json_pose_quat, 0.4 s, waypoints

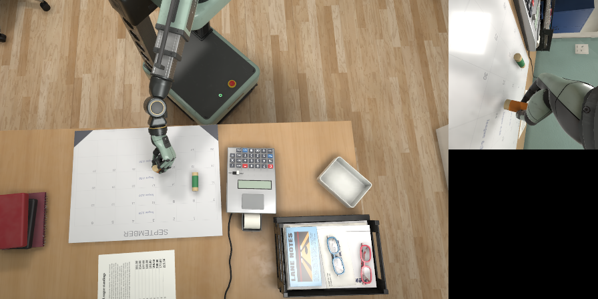R 389 -571 810, 6 -80 -59, 100 7 1, 5, tips 15 34 124, 15 64 125, 7 45 63, -10 43 56. Camera 689 -527 1943, -14 15 -98, 73 69 0
{"arm": {"position": [0.389, -0.571, 0.810], "rotation": [0.334, 0.609, 0.651, -0.305], "gripper": 0.005, "thumb": [0.015, 0.034, 0.124], "index": [0.015, 0.064, 0.125], "middle": [0.007, 0.045, 0.063], "ring": [-0.010, 0.043, 0.056]}}

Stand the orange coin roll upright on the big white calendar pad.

{"arm": {"position": [0.388, -0.572, 0.800], "gripper": 0.000, "thumb": [0.020, 0.070, 0.104], "index": [0.023, 0.025, 0.104]}}
